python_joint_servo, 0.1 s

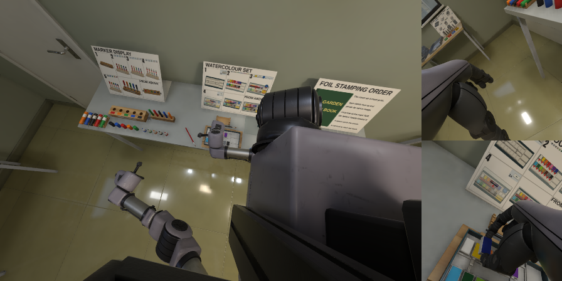R joints -31 0 107 -40 -76 105, 218 -385 62, 10 -4 -99, -4 -100 4, 13, tips 14 27 124, 22 66 125, 5 44 66, -12 41 58, -27 38 54. L joints 35 -17 40 154 40 -160, 622 -24 60, 0 0 -100, -100 0 0, 96, tips 15 12 123, 26 -105 124, 5 -106 125, -16 -106 122, -40 -102 103. Torso joints 653. Base. Camera 170 -51 887, 6 -31 -95, -98 -19 0
right.servo_j([-0.547, 0.006, 1.872, -0.705, -1.331, 1.828])
right.gripper.move(0.013)
right.move_thumb(0.014, 0.027, 0.124)
right.move_index(0.022, 0.066, 0.125)
right.move_middle(0.005, 0.044, 0.066)
right.move_ring(-0.012, 0.041, 0.058)
right.move_little(-0.027, 0.038, 0.054)
left.servo_j([0.602, -0.291, 0.696, 2.684, 0.705, -2.795])
left.gripper.move(0.096)
left.move_thumb(0.015, 0.012, 0.123)
left.move_index(0.026, -0.105, 0.124)
left.move_middle(0.005, -0.106, 0.125)
left.move_ring(-0.016, -0.106, 0.122)
left.move_little(-0.040, -0.102, 0.103)
torso.move(0.653)
base.move(0.000, 0.000, 0.000)

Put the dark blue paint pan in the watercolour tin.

right.servo_j([-0.700, 0.004, 1.908, -0.761, -1.245, 2.000])
right.gripper.move(0.000)
right.move_thumb(0.016, 0.039, 0.121)
right.move_index(0.021, 0.055, 0.122)
right.move_middle(0.005, 0.044, 0.063)
right.move_ring(-0.011, 0.041, 0.057)
right.move_little(-0.027, 0.039, 0.052)
left.servo_j([0.603, -0.292, 0.696, 2.682, 0.704, -2.794])
